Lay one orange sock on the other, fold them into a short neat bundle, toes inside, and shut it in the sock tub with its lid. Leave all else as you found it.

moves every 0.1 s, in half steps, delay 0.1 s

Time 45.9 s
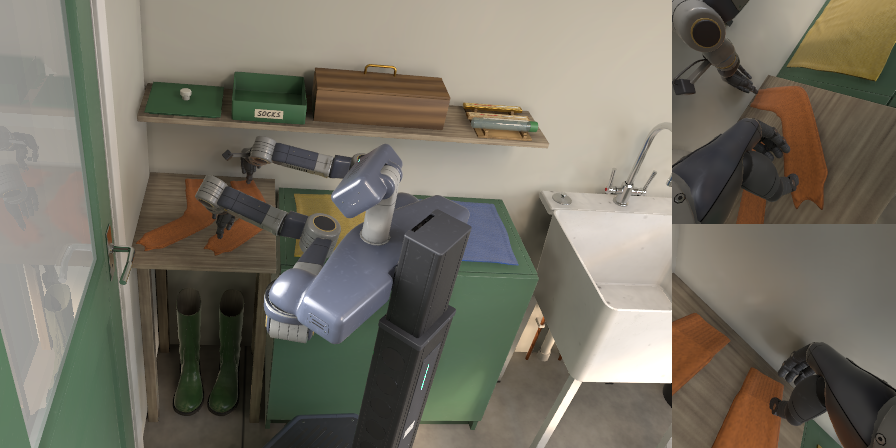C537 R465806706495599516471483594032t515524625i521571626m504571626r488571622l472573610e554767667 L457806632488599502474499403032t515477625i521429626m504429626r488429621l472427609e524766585

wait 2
R500498497 L500498497
hold
R498502496 L498502496
R497508494499498501500 L498510493
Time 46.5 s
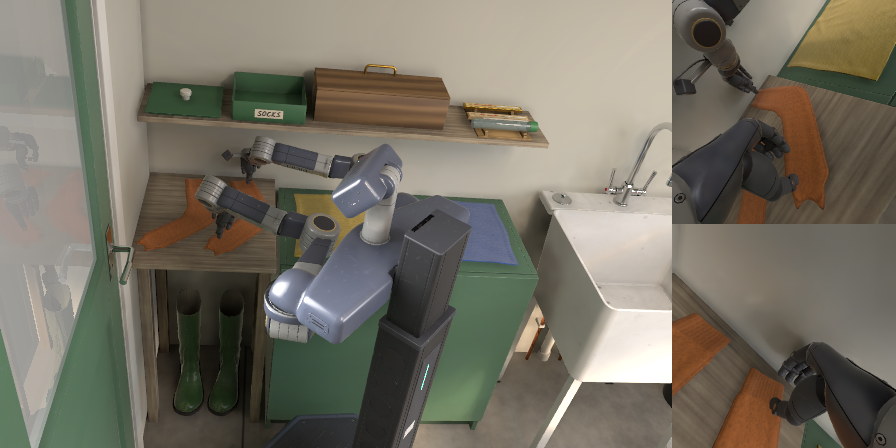C537 R465806706495599516471483594032t515524625i521571626m504571626r488571622l472573610e554767667 L456805632488599503474499403032t515477625i521429626m504429626r488429621l472427609e524766585

R497518494496498499500 L498518493503498500500
R496524496491498497500 L500526494504498498500
R496526496489498498500 L500528494506500497500
R499526499486500495500 L500526494507500498500
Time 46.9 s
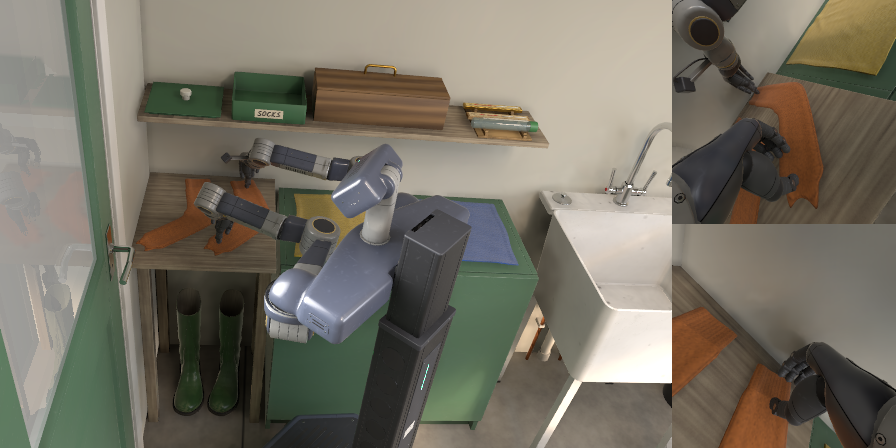C537 R464810706496599511470488594032t515524625i521571626m504571626r488571622l472573610e553769667 L456810631489599505475502403032t515477625i521429626m504429626r488429621l472427609e524768585

R500520500487500496500 L500522494506500500500
R500512500491500497500 L500514497
R501510499494500497500 L500508497503500500500
Rt500499500
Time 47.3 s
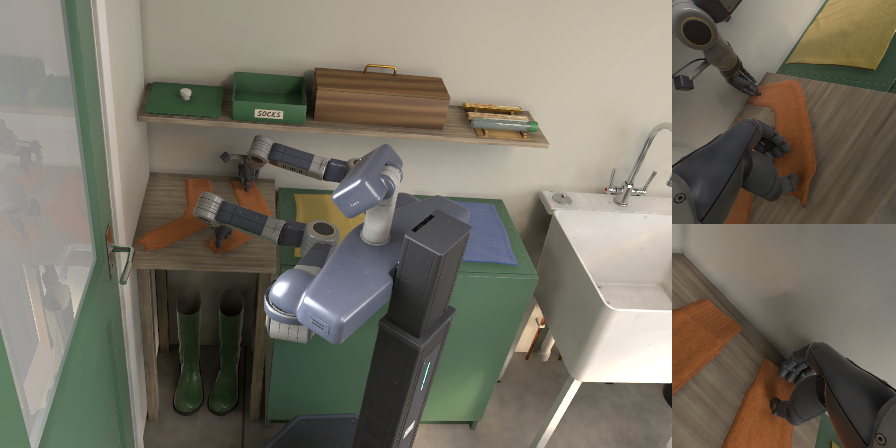C537 R464814706499600503469497595031t515524624i521571626m504571626r488571622l472573610e551770666 L456814631489599508475505403032t515476624i521429626m504429626r488429621l472427609e524771585

R500508497
L500506500499500499500
Rt500498500
Rm500499499 Lt501501500
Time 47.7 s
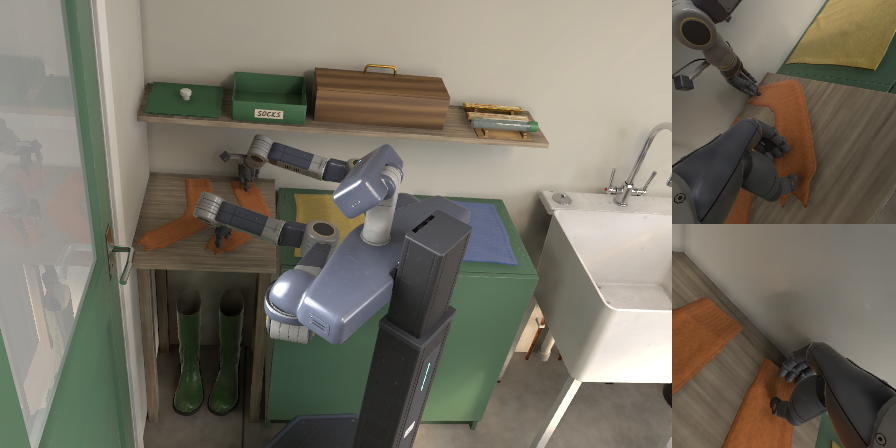C537 R464814706499600502469498595031t515524624i521571626m504571626r488571622l472573610e550770666 L456814631489599508475505403032t515477624i521429626m504429626r488429621l472427609e524771585

Ri500499499
Rt500503501i500494500m500495500r500495500l500496500 Lt501496500i500506500m500506500r500504500l500505500
hold
Rr500495500l500496500 L500506497i500506500m500506500r500504500l500505500
Rt500505500i500494500m500495500r500495500l500495500 Lt500496500i500507499m500506499r500504500l500505500
Rt501506500i500494500m500495500r500495500l500495500 Lt500496500i500507499m500506499r500504500
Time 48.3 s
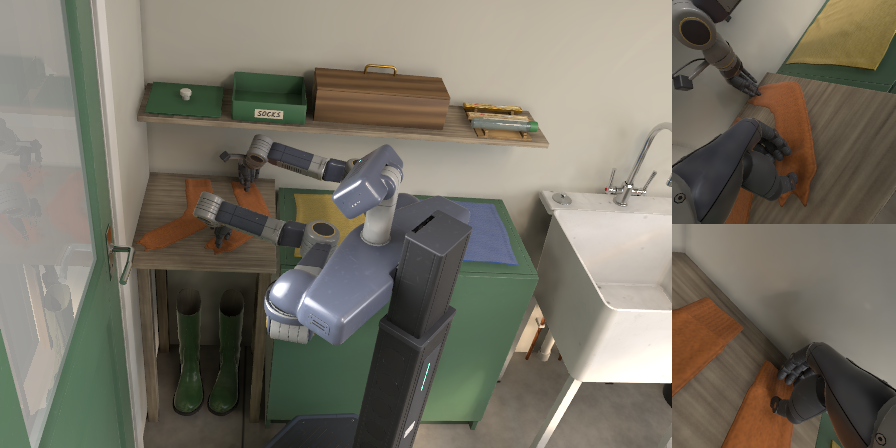C537 R464814705499600502469498595025t514526625i521565626m504566625r488566622l472570610e550770666 L456814631489599508475505403025t515474624i521434626m504435626r488433621l472432609e524771585

Ri500494500m500495500r500495500l500494500 Lt501496500i500506500m500505500r500504500l500505500
Rt501506500i500493500m500495500r500494500l500494500 Lt501495500i500505500m500505500r500504500l500504500
Rt501507500i500493500m500495500r500495500l500494500 Lt501495500i500505500m500504500r500504500l500504500
Rt500507500i500493500m500495500r500494500l500494500 Lt501495500i500507500m500505500r500504500l500504500
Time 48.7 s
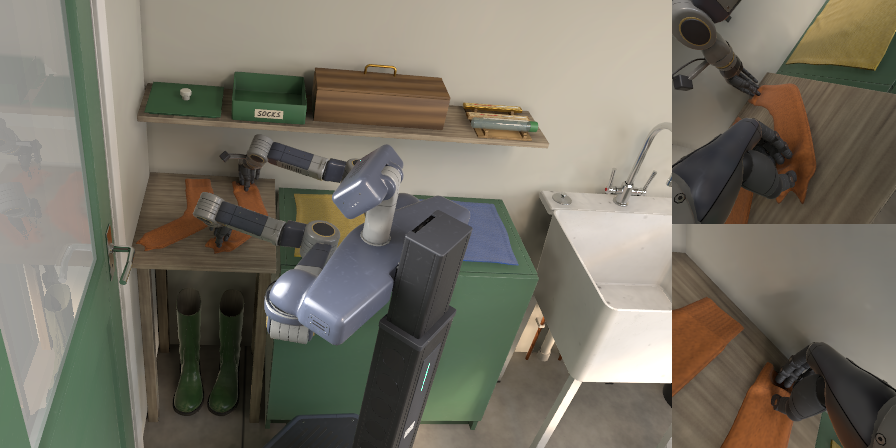C537 R464814705499600502469498595015t515529625i521559626m504560625r488560622l472563610e550770666 L456814631489599508475505403015t514471624i521440626m504441625r488437621l472437609e524771585

Rt500508499i500493499m500495500r500494500l501494500 Lt501495500i500506500m500505500r500504500l500504500
Rt500502499i500493498m500495500r500494500l501494500 Lt501495500i500507499m500505500r500504500l500504500
Ri500494498m500495500r500494500l500494500 Lt500495500i500509498m500505500r500504500l500504500
Rm500495500r500494500l500494499 Lt500495500i500503499m500505500r500505500l500504500
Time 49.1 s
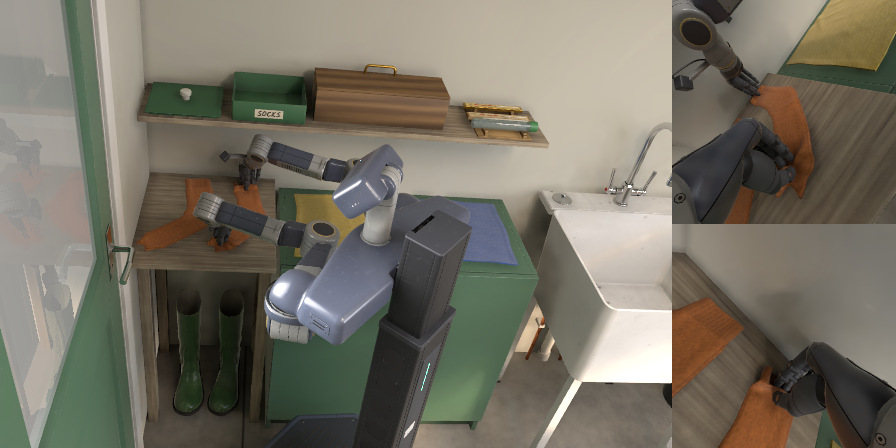C537 R464814705499600502469498595004t514534625i521551626m504554626r487553622l473556610e550770666 L456814631489599509475506403004t515465624i521445626m504447625r488442621l472442609e524771585

Rm500495500 Lt500495500m500505500r500505500l500504500
Rt501503499i500501500m500500499l500497500 Lt500494500r500505500l500504500
Rt501510498i499497499m500499499 Lt501495499i500504499m500502499r500507500l500505500
Rt502516495i499494497m500498498 Lt501488496i499509497m500505497
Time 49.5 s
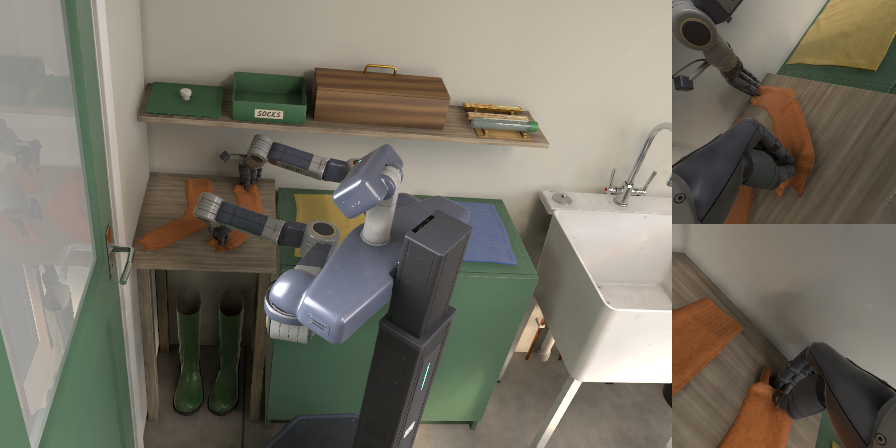C537 R464814706499600502469498595001t515533624i521549625m504549625r487547622l472550609e550770666 L456814631489599509475506403000t515463625i521449626m504450627r488448622l472447609e524771585

Rt502519494i499491497m500496499 Lt502481493i499512495m501507496
R501504501504500504500t502518494m500496498 L497504497497500503500t502479492i498513495m501508496
R501496499510500512500e526500508 L496496499496500507500
R501486496516500524500t502518494i499490496m501496498 L496484499492500514500
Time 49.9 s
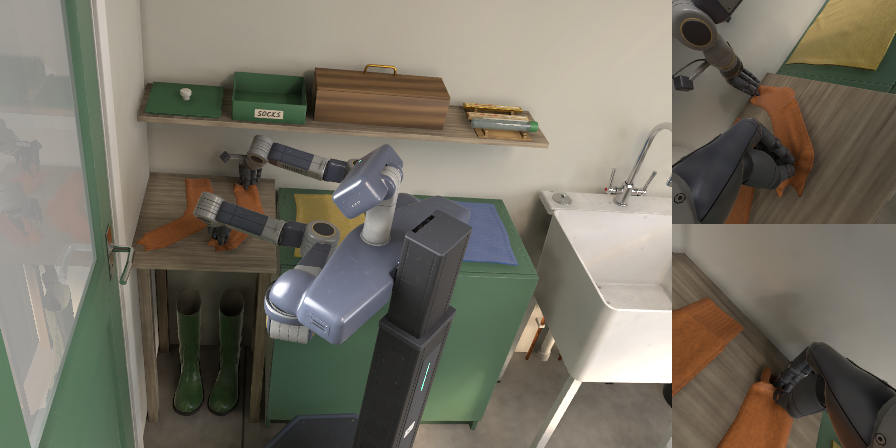C537 R464814706498600503469496595000t515536624i521550625m504549625r487547622l472549610e551771666 L456814631488599508475505403000t515463625i521449626m504450626r488453622l472451609e524771585

R500474494522498535500 L496472499488500519500
R500466492525494540500 L496466499487502523500
R500464492527492542500t502518494m500495498 L494464497488502524500e510494498
R498470490522492537500i498489496 L494470497488502522500
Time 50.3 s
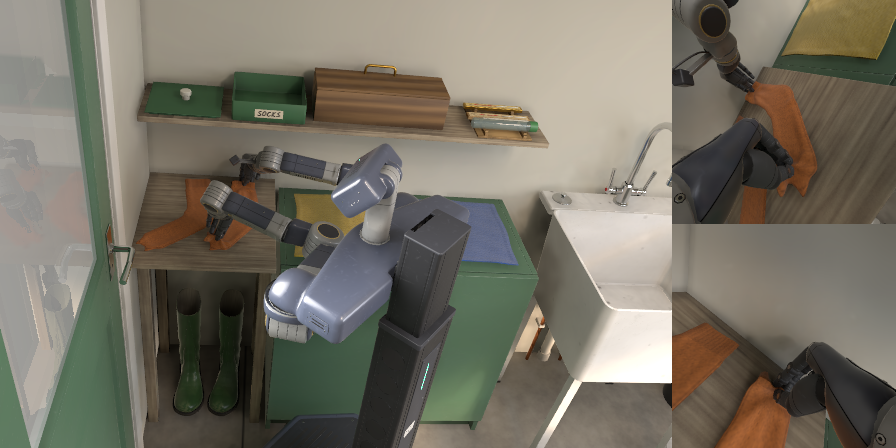C537 R462809706474595518470475592000t515537624i522550625m505549625r487547622l472549610e563774668 L454809631475597500474493404000t513463625i518450625m504450626r488453622l472451609e527772584

R497478492518492528500 L496478499491502516500
R498486496512494517500t502518494 L499486499493502510500
R500494497506498508500
Rm501495498 L500498497
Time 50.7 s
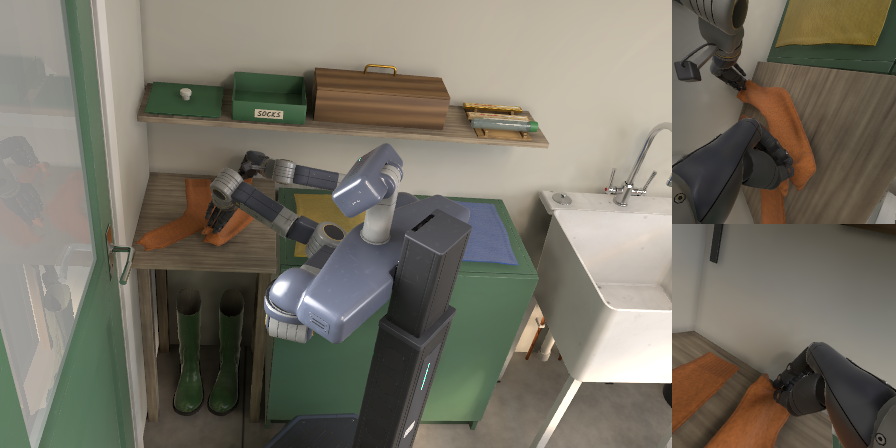C537 R461804705454584528473456586000t514537624i522549625m504549625r487547622l472549610e571780668 L453804631463593493474483405000t513463625i518450625m504450626r488453622l472451609e529771584

hold
Rt503519493
Rm500494497
hold
L501500496
Ri498489495
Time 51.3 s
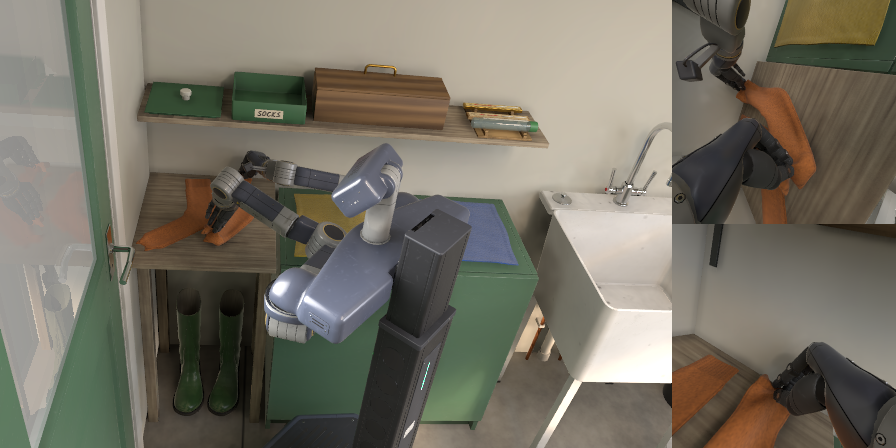C537 R461804705453583529474455586000t514537624i522549625m504549625r487547622l472549610e572781668 L453803631463593493474483405000t513463625i518450625m504450626r488453622l472451609e529771584

L500500497
hold
hold
Ri496491496
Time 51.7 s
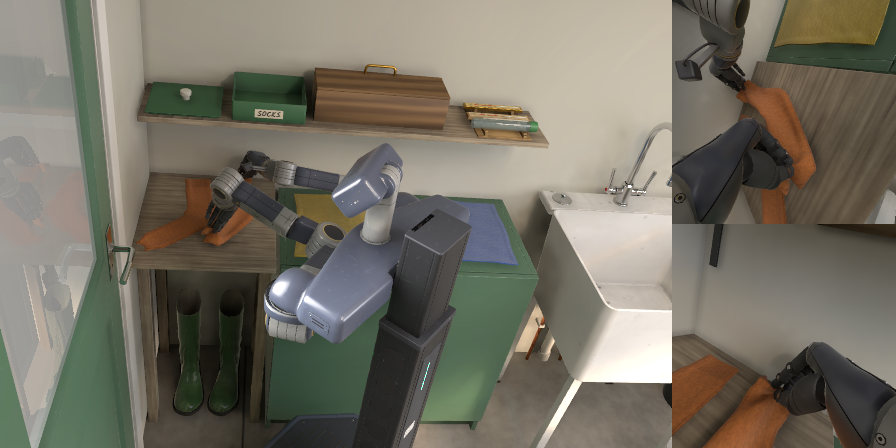C537 R461804705453583529474455586000t514537624i524548625m504549625r487547622l472549610e572781668 L452804631463593493474483405000t513463625i518450625m504450626r488453622l472451609e529771584

hold
R498498496e496492502 L498500496
R489498495499502499500 L487498496500502500500
R476498494496502499500i498489495 L470498497
R456496489491504497500 L448498497500504500500
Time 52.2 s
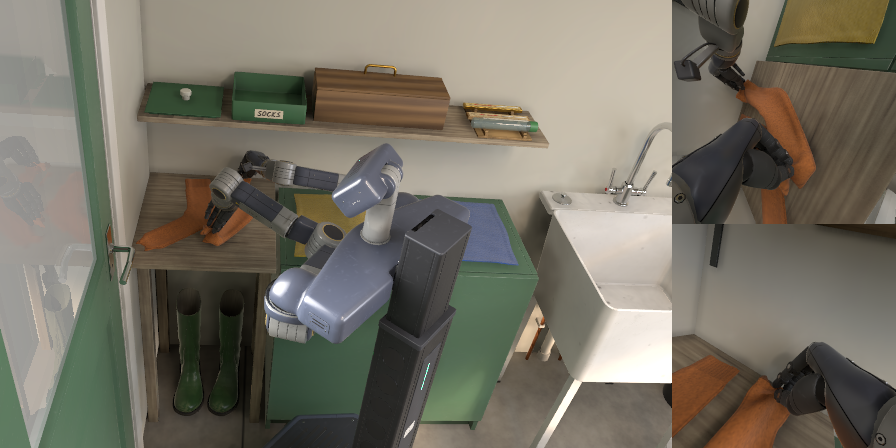C537 R460803705453584529474456586000t514538624i522549625m504549625r487547622l472549610e570779668 L451804631463593493474482405000t513463625i518450625m504450626r488453622l472451609e528771584

R439494484489506498500 L429498497500508500500
R430494481487508496500i496490496 L416496496503508500500e418484508
R427494481487508496500 L411494496503508500500e412478503
R427494481487508496500 L411494496500508500500
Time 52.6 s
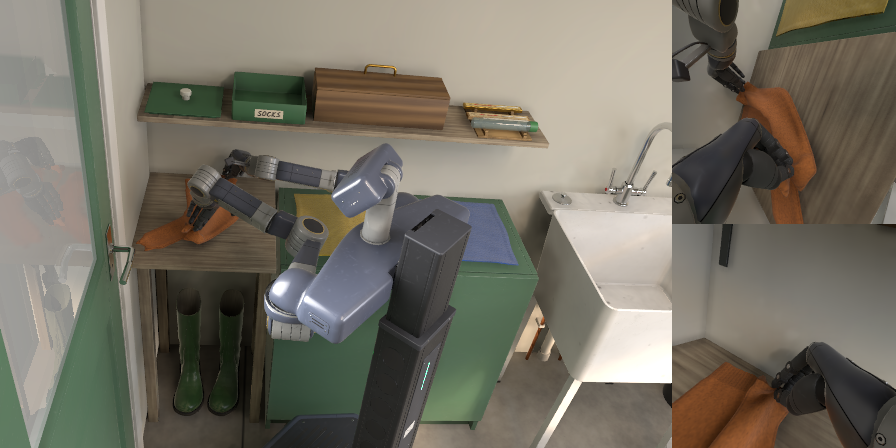C537 R448803702456587523477464590000t514538624i524548625m504549625r487547622l472549610e556777666 L436803631463593495469483406000t513463625i518450625m504450626r488453622l472451609e513769586

R430494484487510496500 L415496497500508500500
R437502485487510493500 L425504495503506497500
R449510485491508489500 L439514495504504493500
R469524490497506483500 L463526496505502489500
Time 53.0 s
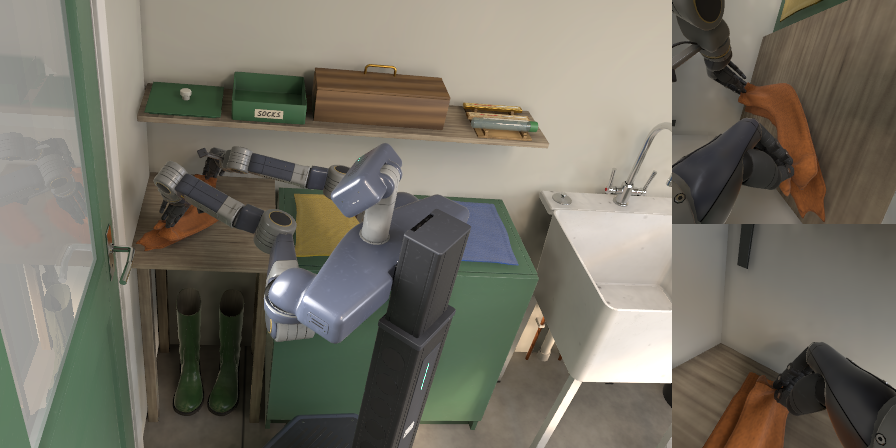C537 R432803699461591516482475595000t513537624i522548625m504549625r487547622l472549610e536773659 L418803631464593497464483408000t513463625i518450625m504450626r488453622l472451609e493766584

R486532495499506477500 L484532496505500486500
R497528497501506482500 L496528499504500487500
R500520497501504487500 L500522497504500490500
R503520497 L501522496
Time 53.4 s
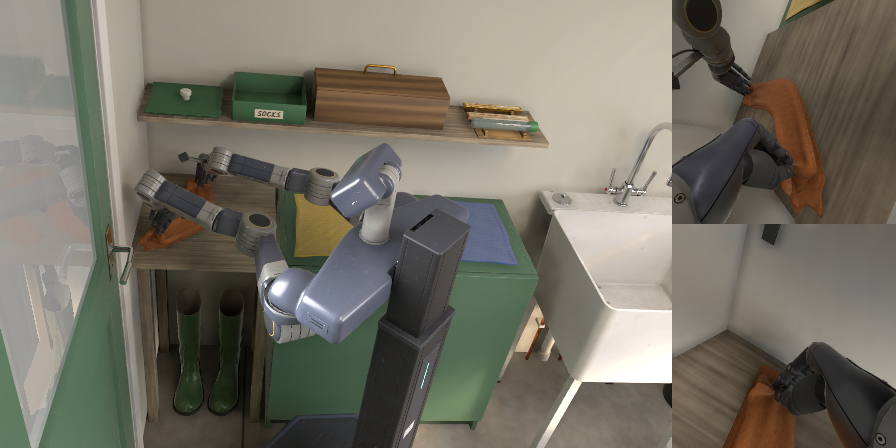C537 R428810697475596516483480596000t513537624i522548625m504549625r487547622l472549610e524772650 L412810631473596500462489408000t513463625i518450625m504450626r488453622l472451609e483767581

R504520496500500497500 L504522496501498499500
R512514493497496494500e503498503 L520512491503496497500e519504509
R519508488493494490500 L535506483504494493500e536502512
R524508487493494488500 L542506482504492490500e537502513
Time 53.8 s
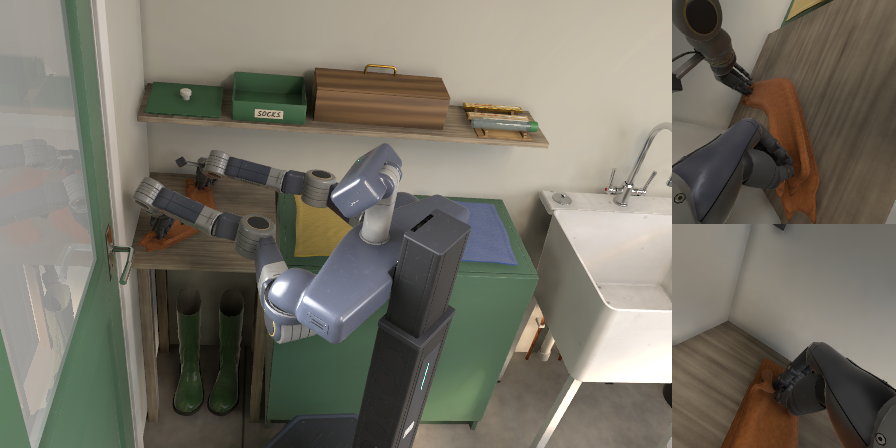C537 R429813697480597515482481596000t513538624i522548625m504549625r488547622l472549610e523772649 L414813630476597502463493407000t513463625i518450625m504450626r488453622l472451609e484768581

R524508484491494486500 L542504482504492490500
R524508484491494486500 L543504480503492491500
R524508487491494486500 L543504480503492491500
R525506485491494486500 L543504480504492490500
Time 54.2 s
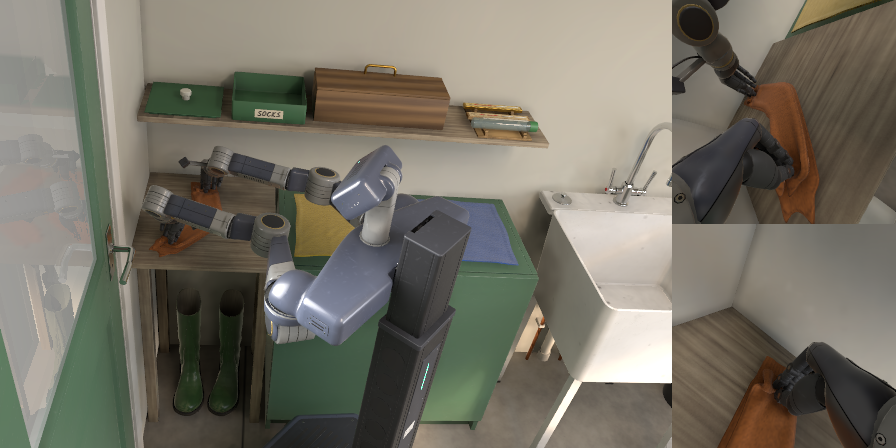C537 R433813694488599509476488596000t513538624i522548625m504549625r488547622l472549610e525771651 L423814626482598504469499405000t513463625i518451625m504451626r488453622l472451609e494768584

R525506485491494486500 L542504479504492490500
R519500488493494488500 L535498483504494493500
R514496491494496492500 L524494489503496494500
R507496493498498496500 L512494493
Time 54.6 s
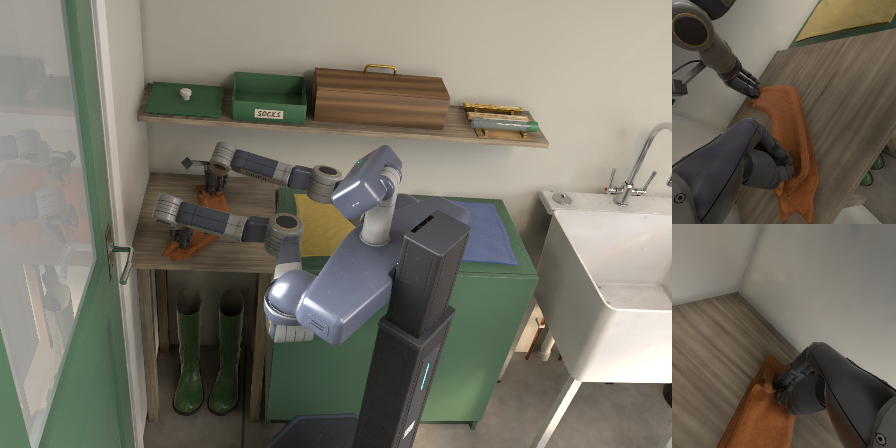C537 R438813691497600504471495596000t513538624i522548625m504549625r488547622l472549610e526770652 L430813623487599507474503404000t513463625i518451625m504451626r488453622l472451609e502769586

hold
hold
hold
hold
hold
